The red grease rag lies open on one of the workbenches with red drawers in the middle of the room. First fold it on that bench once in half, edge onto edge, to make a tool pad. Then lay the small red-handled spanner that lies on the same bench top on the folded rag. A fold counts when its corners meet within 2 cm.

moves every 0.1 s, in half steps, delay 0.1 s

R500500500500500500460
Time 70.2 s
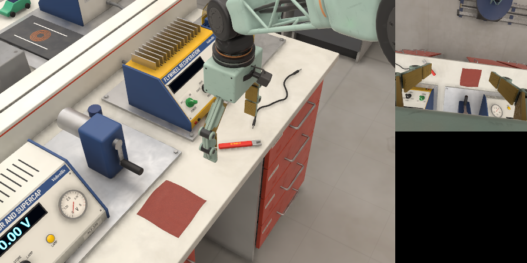C544 R512709461500600500444500417176e566573369

R490508498500500500460
R476522493500500500460
R456542489
R440558485500500500460
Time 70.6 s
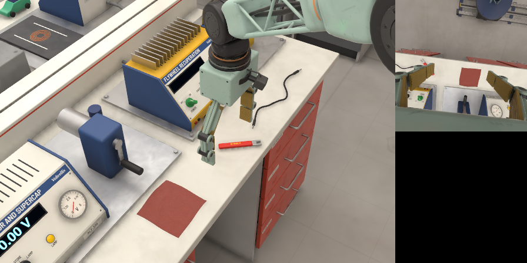C544 R508712460500600500444500417156e564574370

R428568480500500500460
R424570478500498500460
R426570478502498502460
R428570480502500502460
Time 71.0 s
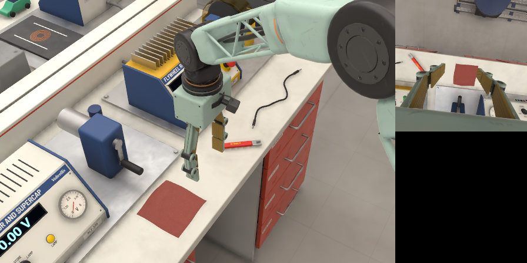C544 R494727456501600499444500417099e553582373

R426568480502500502460
R426570480500500502460
R426570480500498504466
R428568480
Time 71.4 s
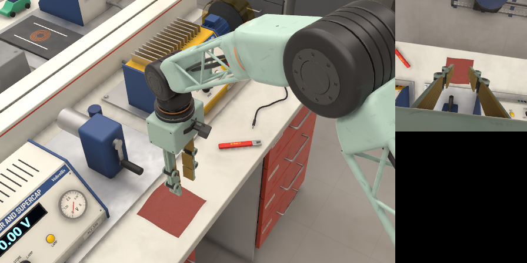C544 R478741452502600499444500417041e541591376

R432568481
R440570485502500502500
R456566489
R474560493
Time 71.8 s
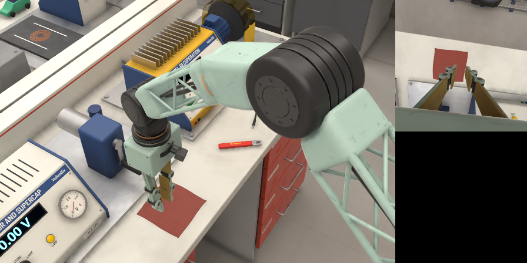C544 R465756448502600499445500417029e530602378

R488544498
R496530500
R500516500
hold
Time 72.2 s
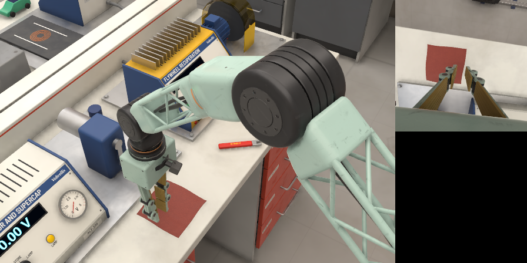C544 R462765448501600500445500417029e525608380

hold
hold
R498518500
R494538500
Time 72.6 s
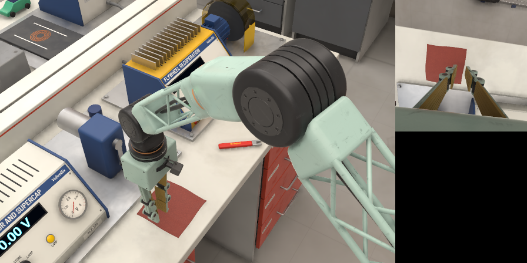C544 R462765448500600500445500417029e525608380

R494548500
R494542500
R498532500
R500526500
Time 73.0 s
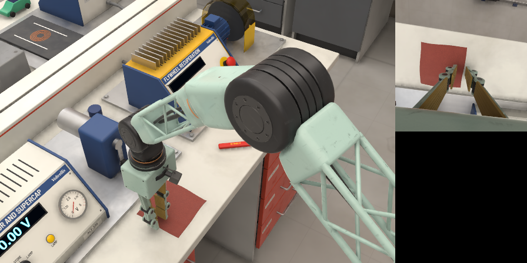C544 R461775448501600500445500417029e522614383

R500512500
hold
hold
hold
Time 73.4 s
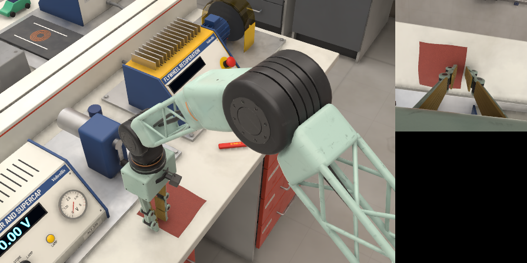C544 R461776448501600501444501417028e522614382

R502508500498500502492
R502506502498500502484
R504508504
R504506504498500500478
R504506504
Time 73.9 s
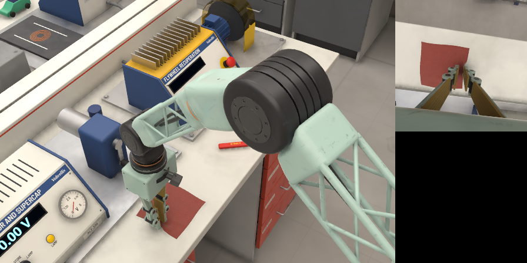C544 R461776448500600500444500417012e522614383

R502504504
hold
hold
hold
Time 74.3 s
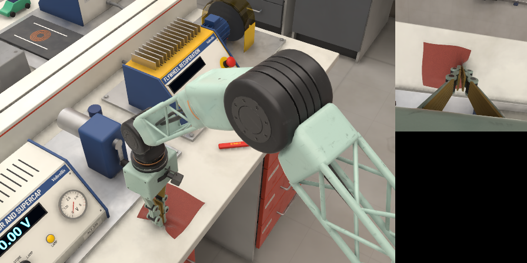C544 R462776449500600500444500417002e523615383

R506484508494500506500
R510464516486500510500
R515448524476500515500
R519448528470500519500
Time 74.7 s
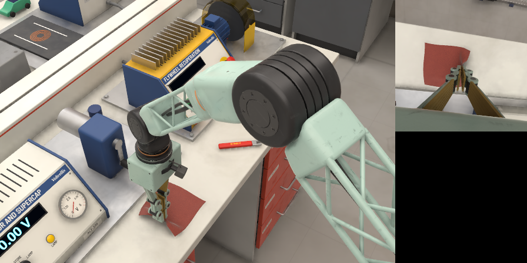C544 R463771451496600494444493417002e526614385

R523456534466500523500
R525464537465500525500
R525478541465500525500
R525486541465500525500
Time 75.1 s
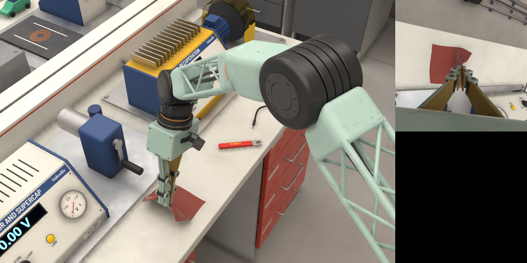C544 R468763458482595473447467421002e537617397

R525496541465500525500
R525504539463500525500
R523514534463502525500
R521524532465502525500
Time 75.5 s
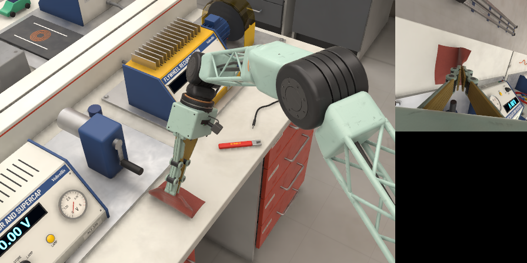C544 R473762466469582452455443432002e546633413

R521530530467502525500
R519536528468500523500
R516534520472500519500
R512530514478502518500
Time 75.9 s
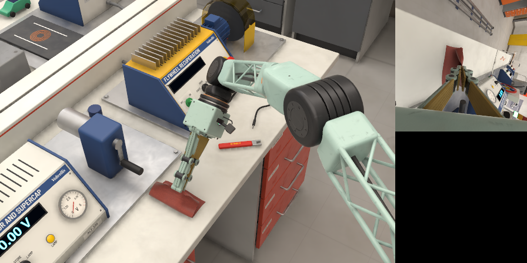C544 R477769472458564436464424446002e554660427

R508516506486502512500
hold
hold
hold
